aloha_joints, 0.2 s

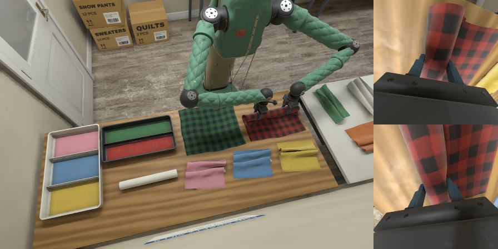R joints 77 29 -99 119 -119 83 3, 615 26 34, 19 0 -98, 98 1 19, 51. L joints 65 59 -85 127 59 -81 160, 613 246 35, 18 1 -98, 98 1 18, 51. Torso joints 686. Base. Camera 1163 -615 1272, -42 9 -90, 20 98 1
[1.126, 1.037, -1.480, 2.217, 1.030, -1.411, 2.791, 0.47, 1.345, 0.502, -1.725, 2.070, -2.071, 1.447, 0.050, 0.47, 0.686, 0.000, 0.000, 0.000]

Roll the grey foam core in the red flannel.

[1.145, 1.004, -1.467, 2.144, 1.198, -1.470, 2.727, 0.43, 1.338, 0.500, -1.690, 2.002, -1.901, 1.446, -0.041, 0.43, 0.686, 0.000, 0.000, 0.000]
